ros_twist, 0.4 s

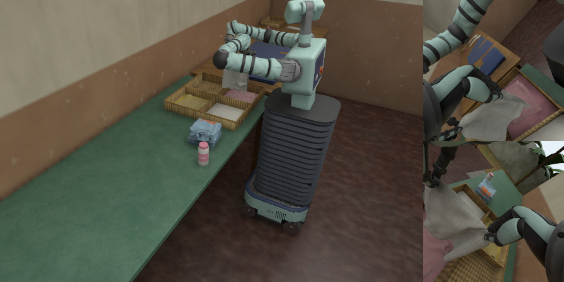R 489 -29 279, 0 0 -100, 0 100 0, 0, tips 13 30 104, 18 41 105, 4 40 106. L 344 -29 278, 0 0 -100, 0 100 0, 0, tips 13 -30 105, 18 -42 105, 2 -41 105. Base. Camera -255 1633 1016, 36 -71 -60, -89 -46 2

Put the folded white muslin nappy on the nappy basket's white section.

right_twist: {linear: {x: -0.052, y: -0.039, z: -0.059}, angular: {x: -0.01, y: -0.01, z: -0.03}}
right_gripper: {position: 0.000}
right_thumb: {thumb_x: 0.000, thumb_y: 0.000, thumb_z: 0.000}
right_index: {index_x: 0.000, index_y: 0.000, index_z: 0.000}
right_middle: {middle_x: 0.000, middle_y: 0.000, middle_z: 0.000}
left_twist: {linear: {x: -0.049, y: -0.041, z: -0.051}, angular: {x: 0.01, y: -0.01, z: -0.03}}
left_gripper: {position: 0.000}
left_thumb: {thumb_x: 0.000, thumb_y: 0.000, thumb_z: 0.000}
left_index: {index_x: 0.000, index_y: 0.000, index_z: 0.000}
left_middle: {middle_x: 0.000, middle_y: 0.000, middle_z: 0.000}
cmd_vel: {linear: {x: 0.000, y: 0.000}, angular: {z: 0.000}}
